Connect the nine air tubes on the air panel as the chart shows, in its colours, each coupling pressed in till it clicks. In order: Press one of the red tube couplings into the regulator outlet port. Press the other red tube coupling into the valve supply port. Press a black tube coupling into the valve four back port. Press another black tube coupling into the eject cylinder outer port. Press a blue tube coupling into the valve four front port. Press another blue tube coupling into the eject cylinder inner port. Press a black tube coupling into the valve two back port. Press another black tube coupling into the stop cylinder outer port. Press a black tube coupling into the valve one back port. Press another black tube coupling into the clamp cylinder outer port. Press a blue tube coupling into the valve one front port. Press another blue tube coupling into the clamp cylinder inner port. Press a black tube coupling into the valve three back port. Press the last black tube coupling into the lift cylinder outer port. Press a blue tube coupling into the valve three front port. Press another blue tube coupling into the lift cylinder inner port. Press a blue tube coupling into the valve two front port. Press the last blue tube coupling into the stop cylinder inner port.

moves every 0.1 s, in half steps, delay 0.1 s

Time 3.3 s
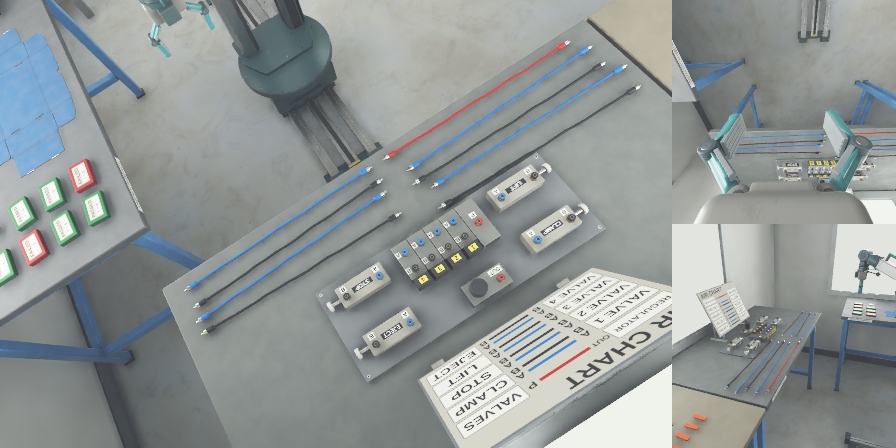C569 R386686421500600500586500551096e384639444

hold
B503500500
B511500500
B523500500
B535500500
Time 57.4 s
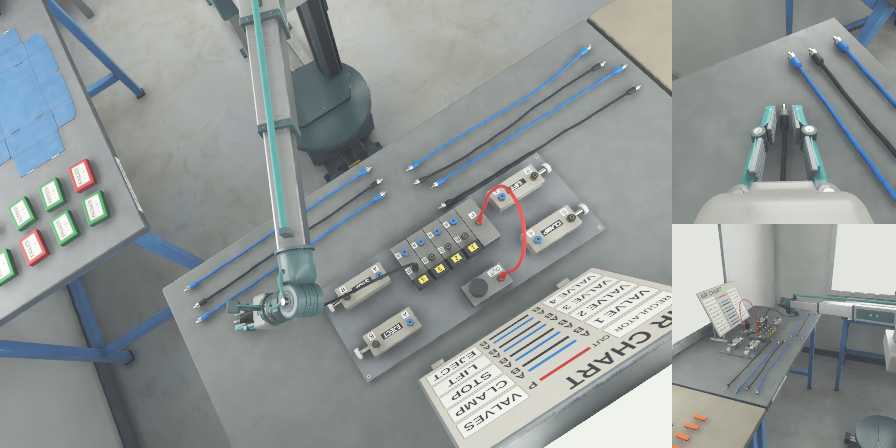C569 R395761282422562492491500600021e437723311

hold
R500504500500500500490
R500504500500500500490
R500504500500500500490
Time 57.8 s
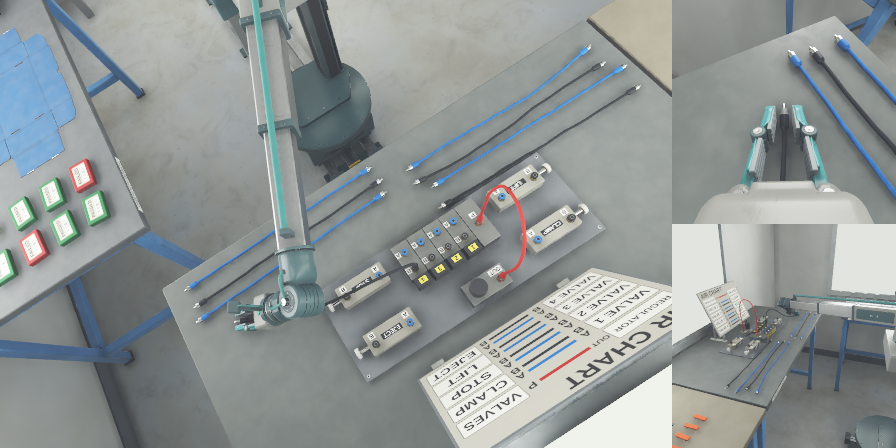C569 R395761282421561492490500600021e437723311

R499504498500500500481
hold
hold
R500502500
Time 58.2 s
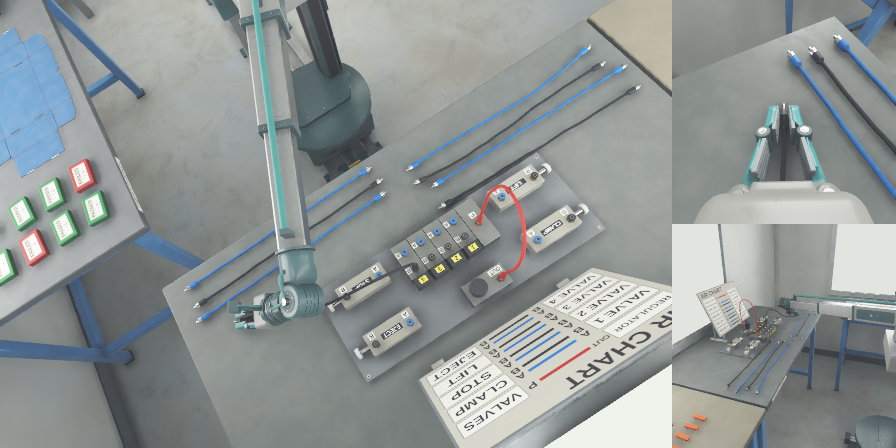C569 R395761282421561493491500600012e437723311

R502494499
R504482499499502496500
R516464497497504490500
R531450497492508481500
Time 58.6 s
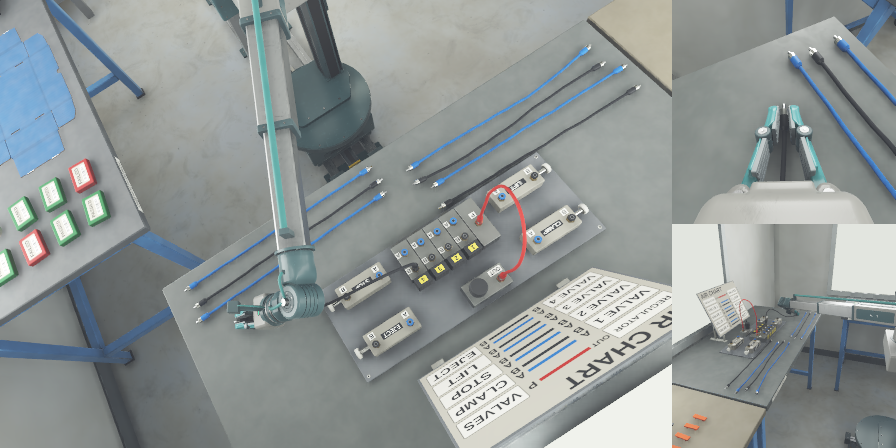C569 R396760282422562493491500600012e437723310

R550448494488514471500
R563456494486516462500
R570466490485518458500
R573474491484520453500
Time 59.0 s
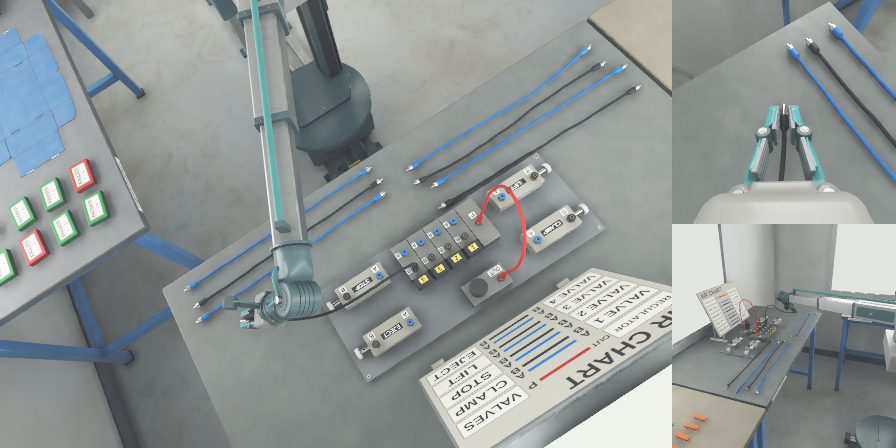C569 R403753281432573494498507600012e439712309

R573480491484520456500
R569486492485518458500
R550490494490512469500
hold
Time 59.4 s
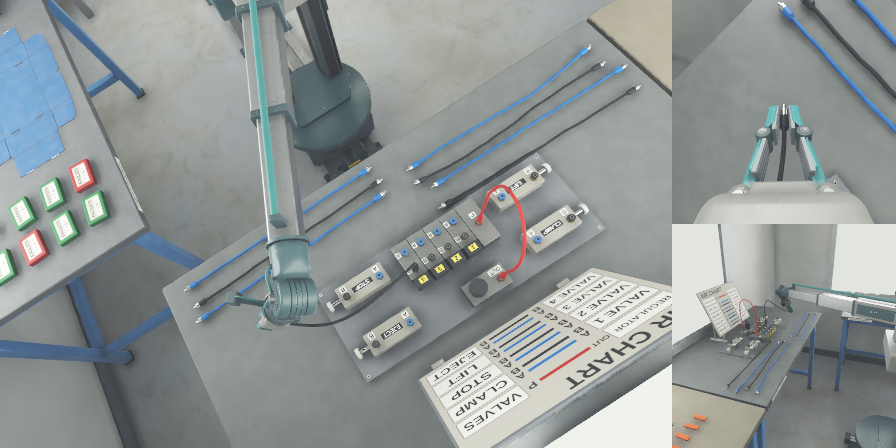C569 R414750280449586493511514598012e440701308

hold
hold
hold
hold
R519498497495506488500
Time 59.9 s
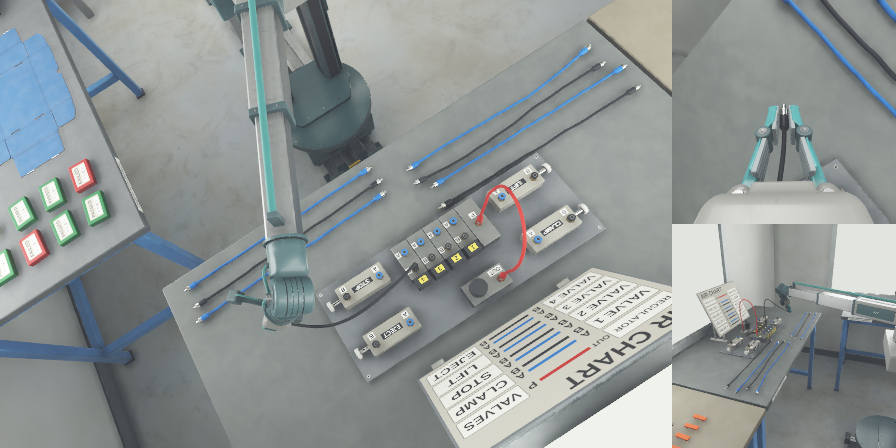C569 R416749279454589493513515598012e439699308

R540494495491512477500
R562488492486516465500
R573486491484518456500
R578484489484520453500
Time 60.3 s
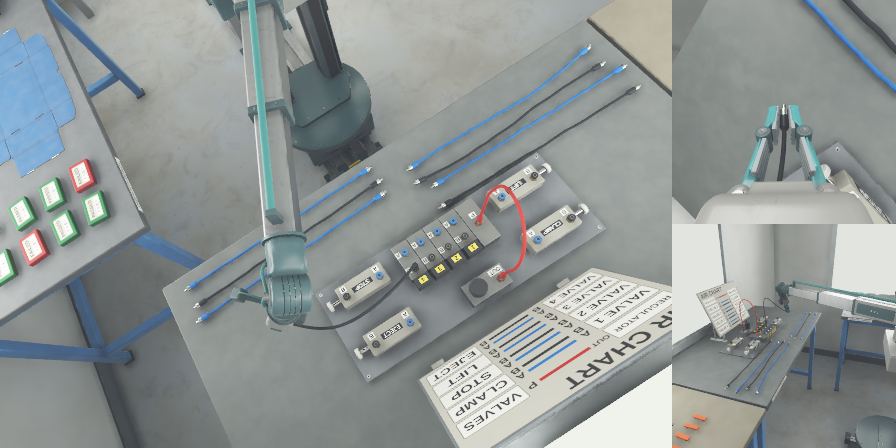C569 R422748279464593491521518596012e439696308

R579482488483520452500
R579480488483520452500
R580478490483520452500
R578478489483522452500
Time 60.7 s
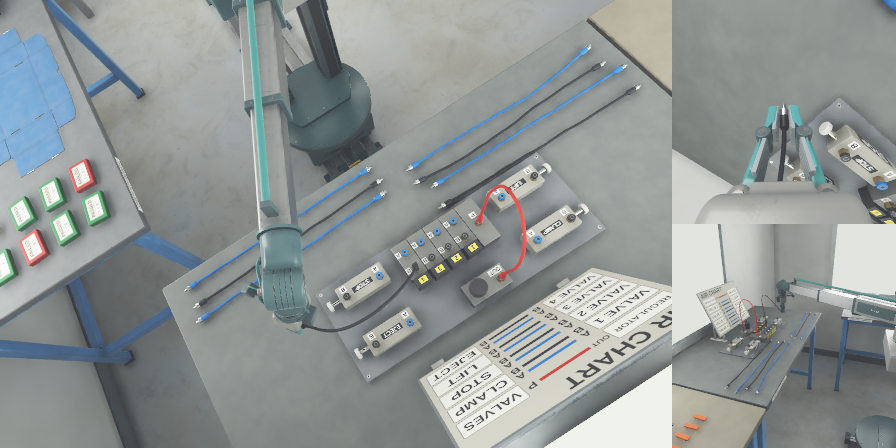C569 R434746277487598485535519592012e439691310

R578476489483522452500
R578476489483522452500
R578476489483520452500
R576476488483520452500
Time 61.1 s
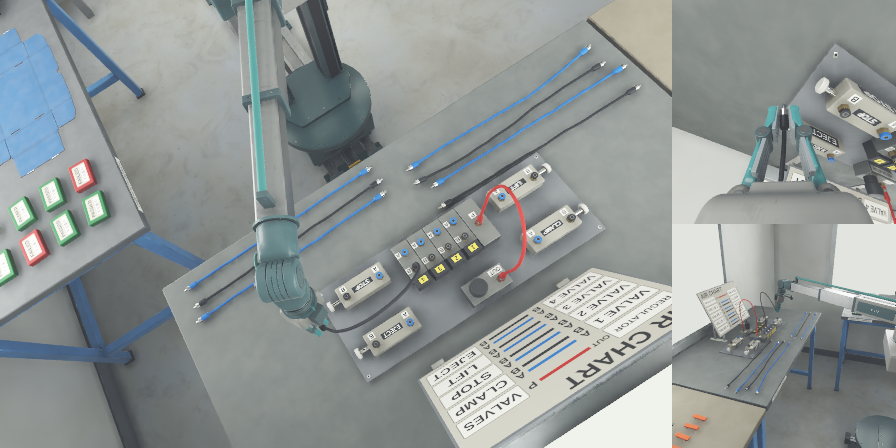C569 R446742275510597476550516585012e438689313

R578478487483520452500
R579482485484520450500
R581490481484520453500
R580502477485518458500
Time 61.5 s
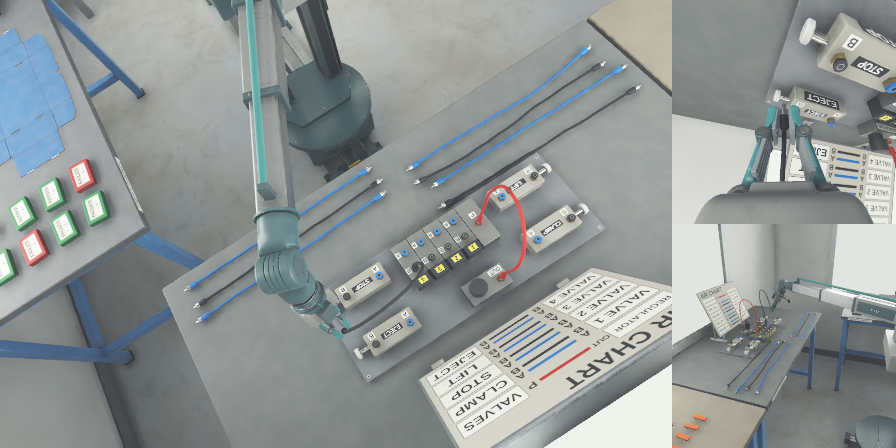C569 R459739273530589466562508578012e438689317

R576514472487516463500
R560522472492512475500
R542522478494506484500
R524516485
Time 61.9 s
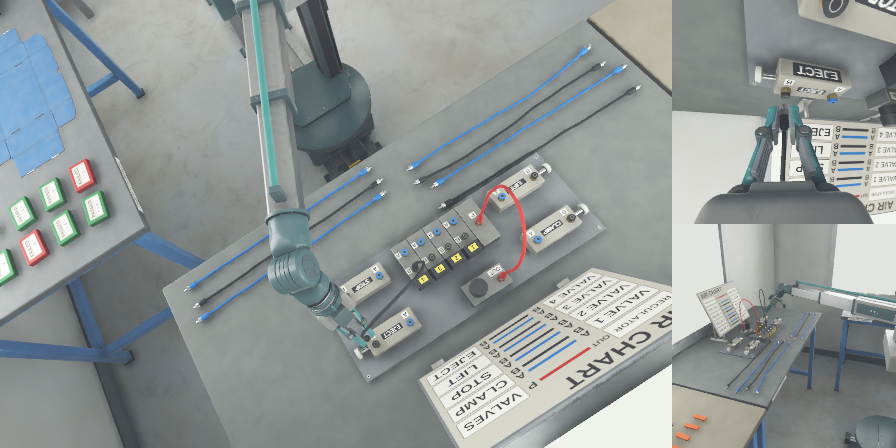C569 R470741269543580458569501572012e441695318

hold
hold
hold
hold
